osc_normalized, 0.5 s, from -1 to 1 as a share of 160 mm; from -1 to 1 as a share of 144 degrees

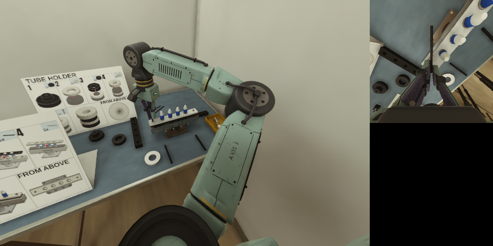R 697 -1 138, 0 1 -100, -73 -69 0, 4. Base. Head -16 43. Camera 235 -23 494, 70 -20 -68, -28 -96 0

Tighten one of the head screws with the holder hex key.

[-0.002, 0.017, 0.051, -0.002, -0.001, 0.151, 1.00, 0.000, 0.000, 0.000, 0.000, 0.000]
